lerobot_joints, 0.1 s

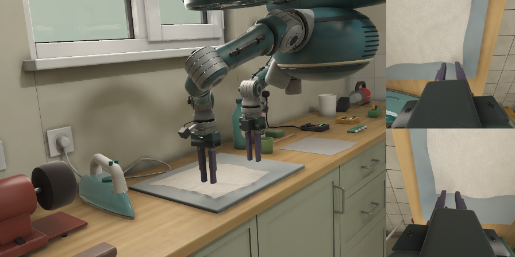R joints 66 1 -106 91 65 -76 9, 234 35 64, 0 0 -100, 100 -2 0, 22. L joints 34 73 -71 120 58 -68 -36, 222 282 63, -1 0 -100, -100 -6 1, 22. Torso joints 681. Camera -542 1127 433, 68 -71 -19, -73 -68 -8
{"right_j1.pos": 66.2, "right_j2.pos": 0.6, "right_j3.pos": -106.1, "right_j4.pos": 91.1, "right_j5.pos": 64.9, "right_j6.pos": -75.8, "right_j7.pos": 8.6, "right_grip.pos": 28, "left_j1.pos": 33.6, "left_j2.pos": 73.2, "left_j3.pos": -71.1, "left_j4.pos": 119.5, "left_j5.pos": 58.1, "left_j6.pos": -67.9, "left_j7.pos": -36.3, "left_grip.pos": 28, "t1.pos": 680.6}

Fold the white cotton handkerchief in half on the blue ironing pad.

{"right_j1.pos": 65.7, "right_j2.pos": 0.8, "right_j3.pos": -106.9, "right_j4.pos": 91.9, "right_j5.pos": 64.1, "right_j6.pos": -74.9, "right_j7.pos": 7.1, "right_grip.pos": 28, "left_j1.pos": 33.4, "left_j2.pos": 72.2, "left_j3.pos": -71.5, "left_j4.pos": 119.1, "left_j5.pos": 56.7, "left_j6.pos": -67.5, "left_j7.pos": -37.6, "left_grip.pos": 28, "t1.pos": 680.6}
